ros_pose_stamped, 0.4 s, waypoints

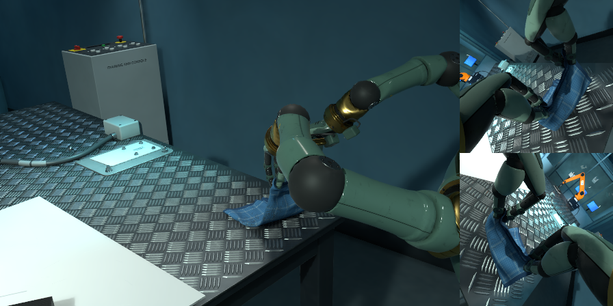R 432 77 928, 12 4 -99, 93 36 12, 0, tips 13 31 105, 17 43 106, 4 41 106. L 433 167 927, 9 -5 -99, -90 42 -10, 0, tips 14 -32 105, 18 -43 106, 3 -41 106. Camera -163 804 1344, 70 -61 -37, -67 -74 -7
right_pose: {position: {x: 0.4325, y: 0.0772, z: 0.9282}, orientation: {x: 0.565, y: 0.823, z: 0.050, w: 0.036}}
right_gripper: {position: 0.0000}
right_thumb: {thumb_x: 0.0133, thumb_y: 0.0312, thumb_z: 0.1053}
right_index: {index_x: 0.0174, index_y: 0.0433, index_z: 0.1058}
right_middle: {middle_x: 0.0040, middle_y: 0.0408, middle_z: 0.1060}
left_pose: {position: {x: 0.4326, y: 0.1671, z: 0.9273}, orientation: {x: -0.536, y: 0.843, z: -0.044, w: 0.026}}
left_gripper: {position: 0.0000}
left_thumb: {thumb_x: 0.0135, thumb_y: -0.0318, thumb_z: 0.1053}
left_index: {index_x: 0.0181, index_y: -0.0429, index_z: 0.1057}
left_middle: {middle_x: 0.0034, middle_y: -0.0414, middle_z: 0.1055}

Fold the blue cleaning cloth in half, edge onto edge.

right_pose: {position: {x: 0.4599, y: 0.0793, z: 0.9142}, orientation: {x: 0.565, y: 0.823, z: 0.050, w: 0.037}}
right_thumb: {thumb_x: 0.0140, thumb_y: 0.0425, thumb_z: 0.1015}
right_index: {index_x: 0.0175, index_y: 0.0359, index_z: 0.1027}
right_middle: {middle_x: 0.0041, middle_y: 0.0368, middle_z: 0.1041}
left_pose: {position: {x: 0.4685, y: 0.1686, z: 0.9206}, orientation: {x: -0.535, y: 0.844, z: -0.039, w: 0.025}}
left_thumb: {thumb_x: 0.0137, thumb_y: -0.0433, thumb_z: 0.1016}
left_index: {index_x: 0.0168, index_y: -0.0354, index_z: 0.1025}
left_middle: {middle_x: 0.0032, middle_y: -0.0379, middle_z: 0.1036}
